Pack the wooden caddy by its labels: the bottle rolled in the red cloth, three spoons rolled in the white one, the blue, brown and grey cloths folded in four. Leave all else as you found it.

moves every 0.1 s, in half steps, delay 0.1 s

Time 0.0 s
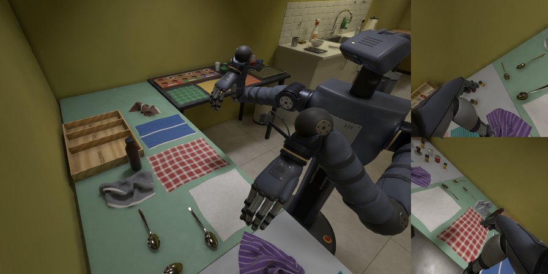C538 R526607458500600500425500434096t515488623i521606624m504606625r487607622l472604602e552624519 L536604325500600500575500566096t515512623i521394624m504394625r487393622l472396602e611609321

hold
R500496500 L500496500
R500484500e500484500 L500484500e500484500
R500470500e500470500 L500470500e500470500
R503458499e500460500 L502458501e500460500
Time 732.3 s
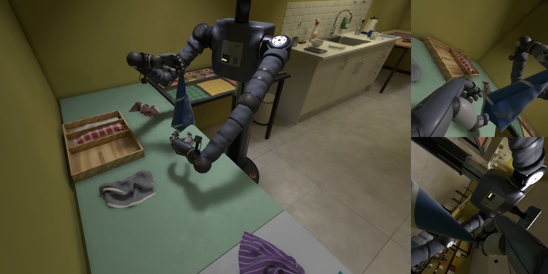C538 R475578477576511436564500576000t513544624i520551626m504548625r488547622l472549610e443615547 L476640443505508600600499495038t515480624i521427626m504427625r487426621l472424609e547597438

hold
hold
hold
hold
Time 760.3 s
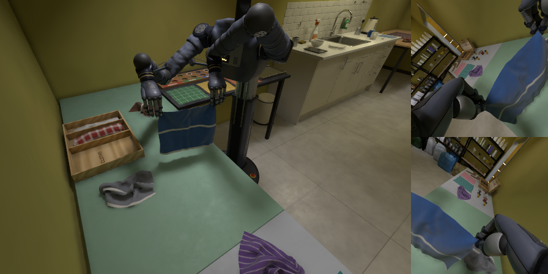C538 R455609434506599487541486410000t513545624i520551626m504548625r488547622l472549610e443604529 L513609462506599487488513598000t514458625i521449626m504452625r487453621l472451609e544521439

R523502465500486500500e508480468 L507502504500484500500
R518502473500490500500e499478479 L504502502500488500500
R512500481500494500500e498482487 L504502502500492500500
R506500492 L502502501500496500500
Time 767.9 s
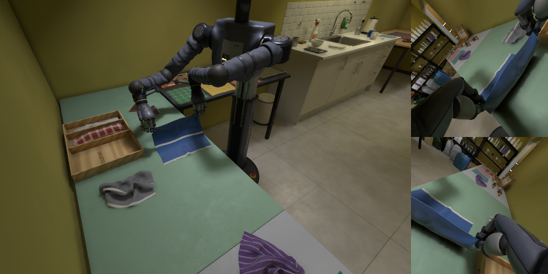C538 R435649464506599491550489414000t513545624i520551626m504548625r488547622l472549610e441616561 L490646500506599491482510598000t514458625i522449626m504452625r487453621l472451609e516576462

hold
hold
R502502496504500505500 L505502496504500502500
R504504493508500506500 L507504490509500505500e517510473
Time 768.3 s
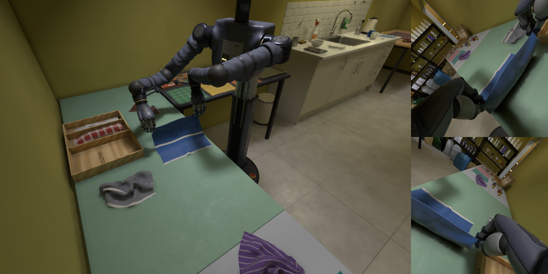C538 R435649464505600492550491414000t513545624i520551626m504548625r488547622l472549610e440616561 L490647499506600492482509598000t514458625i522449626m504452625r487453621l472451609e516576461

R509506487511500508500 L511506483511500508500e529526461
R511508483515500510500 L513508480515498510500e541534452
R512508481517500511500 L514510478517500511500e546534452
R512510481517500511500 L514512478515500510500e549536453
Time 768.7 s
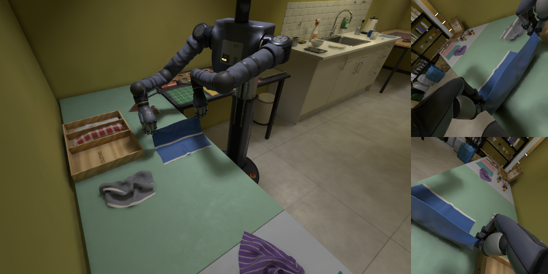C538 R437651461498600503550504414000t513545623i520552626m504548625r488547622l472549610e440614555 L493648496498600503481497598000t514458624i522449626m504452625r487453621l472451609e524583452

R512510481515500510500 L514514478515500510500e552536457
R512512481515500510500 L514514478515500510500e552532462
R512514481513500509500 L514512478513500509500e549522462
R513512480511500508500 L514514478513500509500e545512465
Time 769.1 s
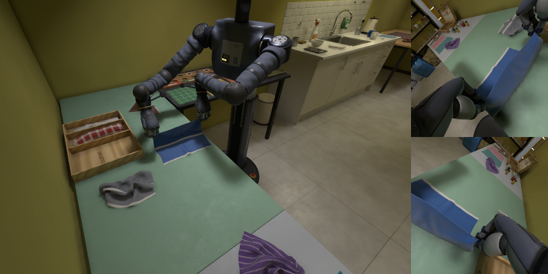C538 R439654457490599514549517415000t513545623i520552626m504548625r488547622l472549610e441612546 L495651491491599514482484597000t514457624i522449626m504452626r487453621l472451609e535589443

R515514481511500508500 L514516478511500508500e548516469
R513514480511500508500 L515516476511500508500e549514471
R513514480511500508500 L515516476511500508500
R514514478511500508500 L515516476512500506500
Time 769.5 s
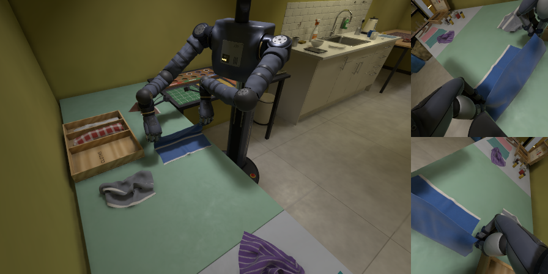C538 R442658452484596524548529417000t513545623i520552626m504548625r488547622l472549610e444611538 L498655486484596524484473595000t514457624i522449626m504452626r487453621l472451609e546592436

R514516478511500508500 L517516477512500506500
R513516480510500507500 L515516476511500508500
R512516481510500507500 L514518478510500507500
R512516481510500507500 L513520480510500507500
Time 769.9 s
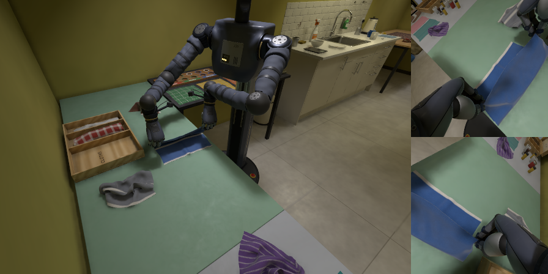C538 R444661449479593531546537419000t513545623i520552626m504548625r488547622l472549610e447609530 L501659481480593531485465593000t514457624i522449626m504452626r487453621l472451609e557592430

R512516481511500506500 L513520480511500506500
R509516482508500506500 L513520480509500505500
R509518482508500506500 L512520481508498506500
R508518484508500506500 L512520481508500506500
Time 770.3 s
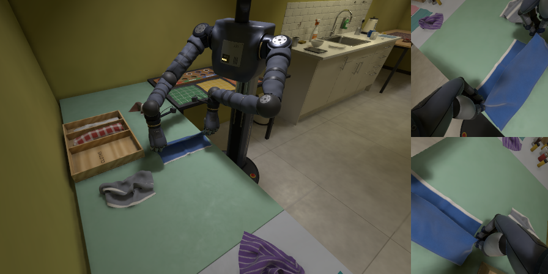C538 R446665445475589538544545422000t513545623i520552626m504548625r488547622l472549610e452607522 L503663477475589538486458590000t514457624i522449626m504452626r487453621l472451609e567593427

R509516482508500506500 L511520479509500505500
R511518483508500506500 L511522479511500506500
R511518483508500506500 L512522481510500507500e539496491
R511518483509500505500 L514520482508500506500
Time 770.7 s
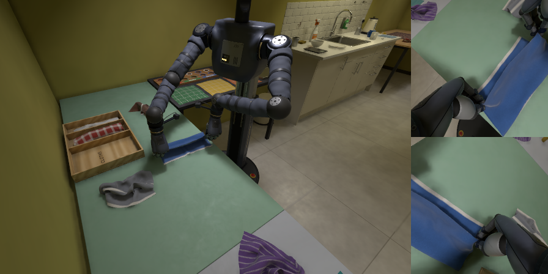C538 R448668441471585544541552426000t513545623i520552626m504548625r488547622l472549610e457604514 L506668473472585544489451587000t514457624i522449626m504452626r487453621l472451609e575593425

R510516485507500504500 L511518483507500504500
R508512489504500505500 L509516487505500503500
R506510492504500505500e516482479 L507512490503500504500
R503506495e509482482 L504508493504500502500
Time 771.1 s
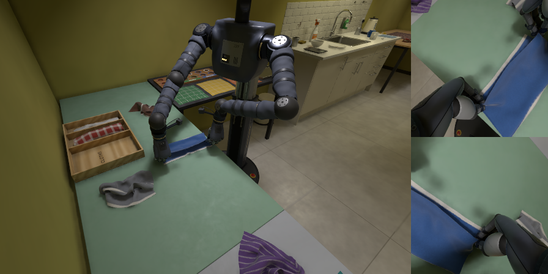C538 R450671439469582548540557428000t513545623i520552626m504548625r488547622l472549610e463600507 L508671470469582548490447584000t514457624i522449626m504451626r487453621l472451609e581593424

R502502496e503490490 L502504496
Re499500497
hold
hold
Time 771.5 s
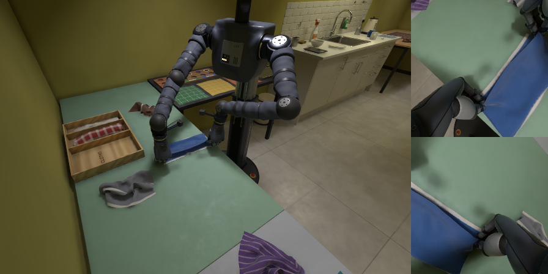C538 R450672438469582548540557428000t513545623i520552626m504548625r488547622l472549610e464599506 L508672470469582549490446584000t514457624i522449626m504451626r487453621l472451609e582593424

hold
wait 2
R502500496t504517493m500496498l500501500 L502500496t503476489i498517493m501507496r500499500
R504500493t503507497i500496498m500502499r499506500l499505500 L504500493t502487494i499508497m500500498r500494501l499495501
R506500492t502492500i501506499m500511500r500510500l499515501 L506500492t501504499i500494500m500488500r500490500l499488501
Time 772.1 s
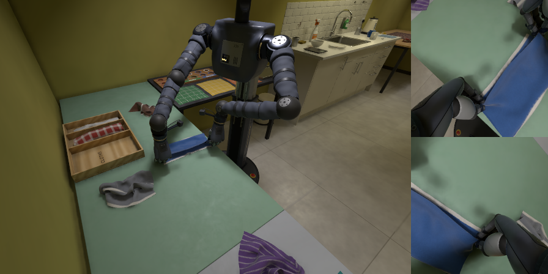C538 R451672438469582548540557428000t513546623i521552626m504549625r487548622l472550609e465598505 L508672469469582549490446584000t514457624i520449626m504451626r487451622l472450609e583593424

R506500492500498500500t502483501i500512500m500515500r500514500l500514500e507486486 L506500492499498502500t501514500i501488500m500482501r500482501l500486500
R506500492t502481502i500515500m500512501r501509500l501511500e508484484 L506500492t502514500i500484500m500486500r500487500l501486500
R504498493i500509500m500508501r500509500l501506499e510488485 L506500492i500486499l501492499
Rt500496500i500503499m500503500l501504499e507492490 Lt500504500i500494499
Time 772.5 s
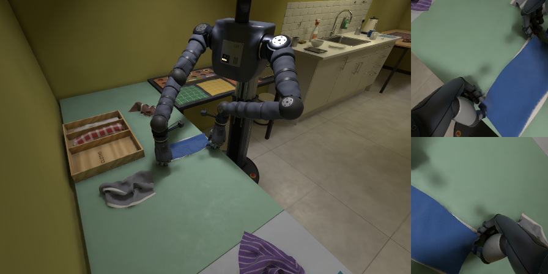C538 R452672436468582548540557429022t515528625i521566626m504564625r488562622l472565610e467595503 L510672467468582548490447584022t515472624i521435626m504435625r487435622l472433610e585592424

R501500498i500499500 L500500500i500500499
Ri500499500 Li500502500
R500500500 Li500501500
hold
R503500499 L501500498
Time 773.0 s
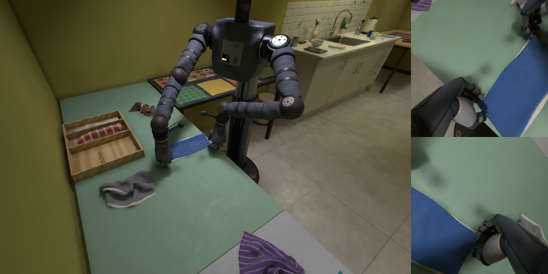C538 R452672436468582548540557429022t515528624i521565625m504565625r487566622l473568609e467594502 L510672467468582548490447584023t515472624i521435625m504434625r487435622l472432609e585592424

R507500490 L505500491
R511496483e539474468 L511496483499502497500
R516490479497500496500e538472470 L517492477497502496500
R515486476494502495500e518480487 L516488479494500495500
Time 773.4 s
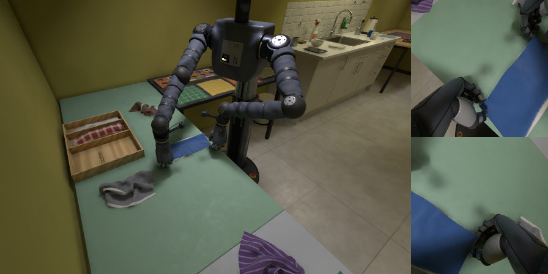C538 R454671432469583547541556428022t515528624i521565625m504565625r487566622l473568609e474590497 L512671464470583548490448585023t515472624i521435625m504434625r487435622l472432609e587590423

R511478483489502494500e462510516 L511480488489500494500
R506474492488500494500e430522540 L508474493488500494500
R504474500489502492500e433514542 L506472497489502492500
R505474503488504494500e438510537 L504472500488506494500
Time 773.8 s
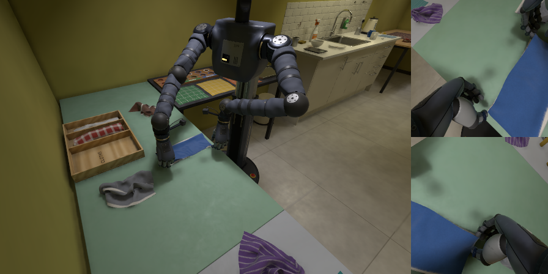C538 R457666430474588541543548423022t515528624i521565625m504565625r487566622l473568609e463592503 L514666461474588541488455589023t515472624i521435625m504434625r487435622l472432609e586587421

R505472503486508493500 L504472502487512495500
R504472505486510493500 L503472504484514496500
R501474507487510495500 L501474507484516496500
R500476509487510495500 L501476507484516496500
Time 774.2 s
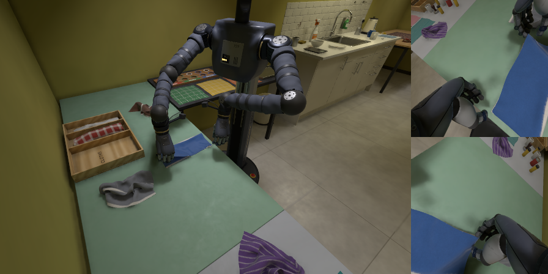C538 R458660430480592532539538416022t515528624i521565625m504565625r487566622l473568609e452594512 L515660462481593532496466594023t515472624i521435625m504434625r487435622l472432609e582585421

R500478509485510494500 L501478507484516496500e475484496
R498480508485510494500 L499480506486516497500e471484499
R495482509487510495500 L499482506486514497500
R494486511488510496500 L498486508486512497500
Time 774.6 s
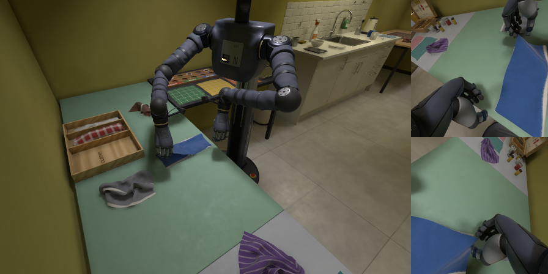C538 R457656432486596523533527410022t515528624i521565625m504565625r487566622l473568609e445597520 L516656463486596523507477597023t515472624i521435625m504434625r487435622l472432609e577582420

R496490512491508495500 L498490508488512498500
R497492510493506496500 L497494505492510498500
R497494505494504499500 L498496504496506498500
L500498500498502499500
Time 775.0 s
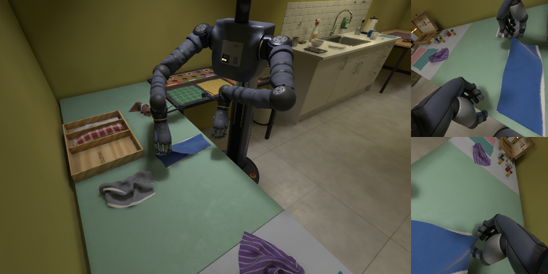C538 R457654434489598517529520406022t515528624i521565625m504565625r487566622l473568609e442598525 L515654464489598518513484598023t515472624i521435625m504434625r487435622l472432609e573581421

hold
hold
hold
hold
R500506500
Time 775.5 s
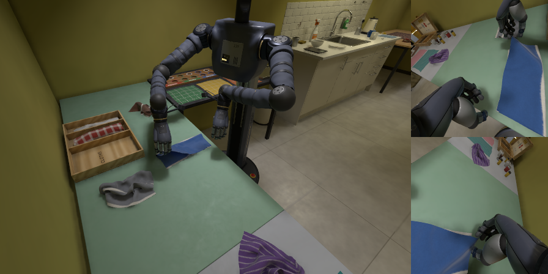C538 R457654434489598517529520407022t515528624i521565625m504565625r487566622l473568609e442598525 L515654464489598518514484598023t515472624i521435625m504434625r487435622l472432609e573581421

R499514497
R500522496
R498526495
R498528495
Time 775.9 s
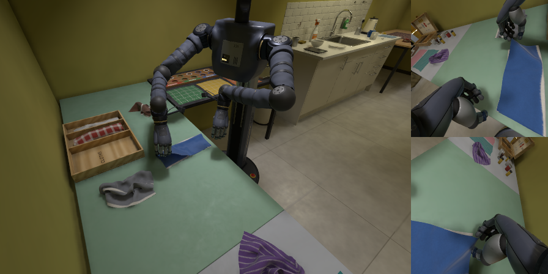C538 R457658433489598518529520407022t515528624i521565625m504565625r487566622l473568609e443600525 L515654464489598518513484598023t515472624i521435625m504434625r487435622l472432609e573581421

R500528496
R500530496
R498530495
R498528495
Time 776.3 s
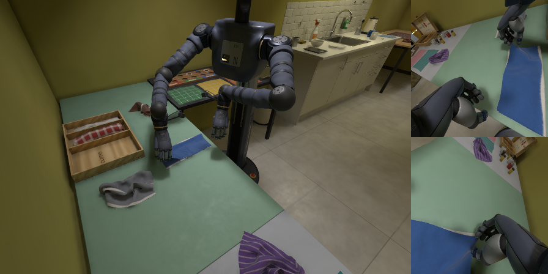C538 R456666431489598518529520407022t515528624i521565625m504565625r487566622l473568609e446602523 L515654464489598518513484598023t515472624i521435625m504434625r487435622l472432609e573581421

R498526495
R498526495
R500522496
R501516498
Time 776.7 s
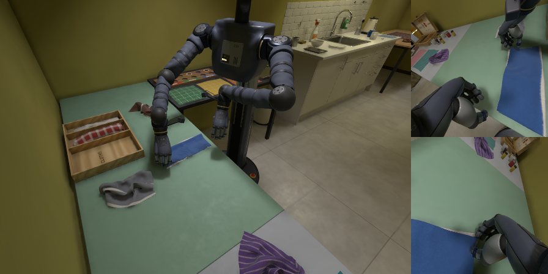C538 R456671430489598518529520407022t515528624i521565625m504565625r487566622l473568609e449603521 L515654464489598518513484598023t515472624i521435625m504434625r487435622l472432609e573581421

R498510499
hold
R500502500
hold
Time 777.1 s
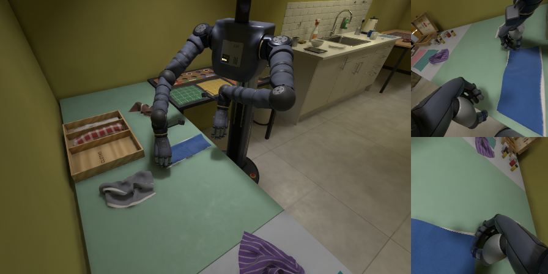C538 R456672430489598517529520407022t515528624i521565625m504565625r487566622l473568609e450604521 L515654464489598518513484598023t515472624i521435625m504434625r487435622l472432609e573581421

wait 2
Rm500505500r500505500l500508500
Rm500506500r501508502l501505500
Rm501509502r501509502l501508500
Rm501509502r501509501l501508499
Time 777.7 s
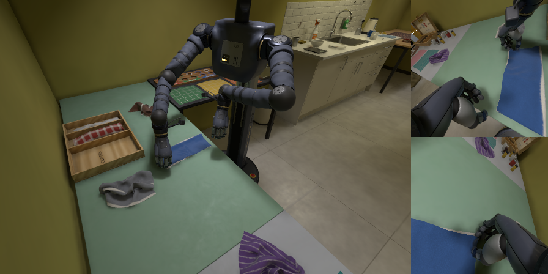C538 R456672430489598517529520407025t515528624i521565625m504570625r488572623l473573609e450604521 L515654464489598518513484598023t515472624i521435625m504434625r487435622l472432609e573581421

Rm500509502r500509501l501508499
Rm500509501r500509501l502508499
Rm500509501r500509500l501508499
Rm500509501r500509500l500508498
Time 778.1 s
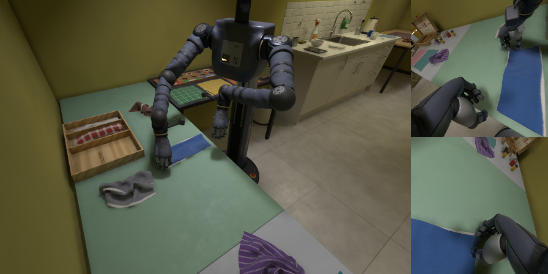C538 R456672430489598517529520407031t515528624i521565625m504582628r488583624l475584608e450604521 L515654464489598518513484598023t515472624i521435625m504434625r487435622l472432609e573581421

Rm500509500r500509500l499507498
Rm500509500r499509499l499507498
Rm500509500r499509499l499506498
Rm500509499r499509499l499504499
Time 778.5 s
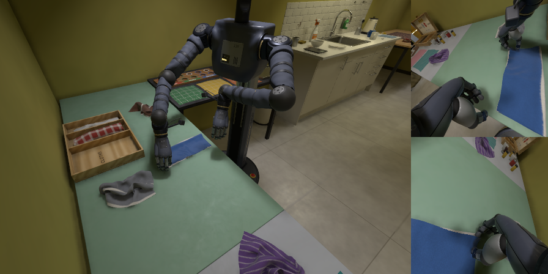C538 R456672430489598517529520407037t515528624i521565625m505593628r488595624l474593606e450604521 L515654464489598518513484598023t515472624i521435625m504434625r487435622l472432609e573581421

R501498498m500509499r500509498l499503499
R505496491m500509499r500509498
R507496483m500509498r500509497l500502500
R507496481m500508498r499508497
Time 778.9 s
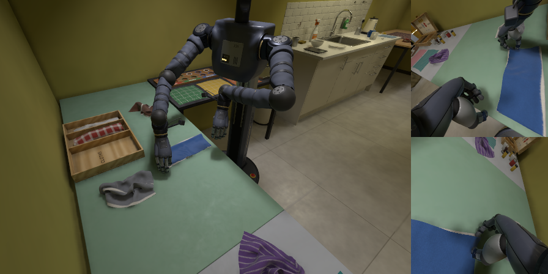C538 R456672429489598517529520407042t515528624i521565625m504605627r487607622l473597604e451603519 L515654464489598518513484598023t515472624i521435625m504434625r487435622l472432609e573581421

R507496483m500507498r499506498l500502500
R506496489m500506498l499503499
Rl499504498
Rl499504498
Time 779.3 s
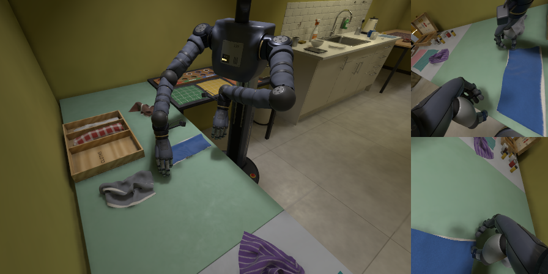C538 R458671426489598517529520407047t515528624i521565625m504614624r486614619l472601603e453602517 L515654464489598518513484598023t515472624i521435625m504434625r487435622l472432609e573581421

hold
hold
Rl500501500
R501490498t500479500i500521500m500472501r501473502l501486507 L499500502500504500500t500509500i500491500m500491500r500490500l500491500
R503472495t500471500i500529500m500479501r501481502l501492505 L495498504498508499500t500517500i500482500m500484500r500482500l500484500
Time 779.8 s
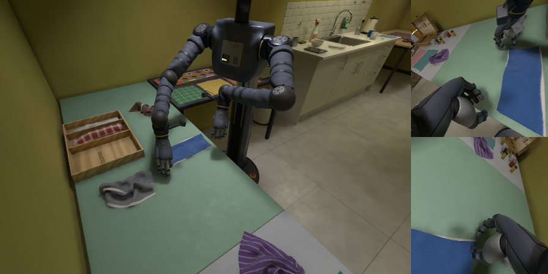C538 R458671426489598517529520407048t515527624i521566626m504614624r486613619l471604602e453602517 L515654464489598518514484598024t515472624i521434625m504434625r487434622l472432609e573581421

R504454493e485478499 L492498507496516500500t500524500i500476500m500478500r501476500l500478499
R502444496499502497500 L488500510496522500500t500521500i500480500m500481500r501481500l500481498
R496444512497506496500 L486502513495526497500t500513500m500487500r500488499
R489448530496508495500t500499500 L485504515495526497500
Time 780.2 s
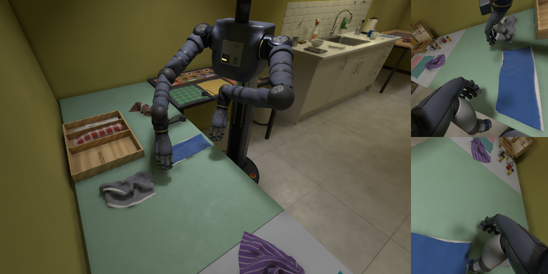C538 R458660425490598517528519406079t515500624i521594626m504594625r487595621l473594607e448598518 L513654465492598516527486595074t515498624i521408626m504410626r488408622l472407608e570580421

R478456551494510495500 L485506515496524500500l500498499e480492503
R473462569494510495500 L485508515496524500500
R470466579494510495500 L484508514496524500500
R468472583495510493500 L485510515496522498500l500500501
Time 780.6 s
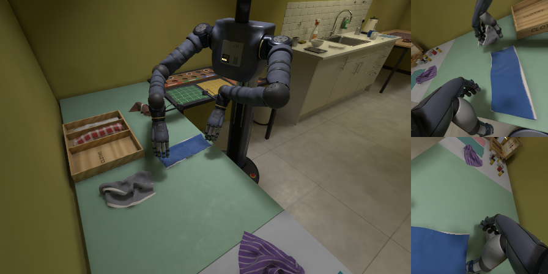C538 R453651437494599512522513403080t515499624i521594625m504594625r487595621l473594607e436599535 L510656468496599513545490589080t515501624i521406626m504406626r487405621l472404606e566579422

R471478582495512493500 L487512516496522498500
R474482576496512495500 L488512514496522500500
R475486573496512498500 L486512513496520500500e479496505
R478488572496512498500e476486580 L486512513496518498500
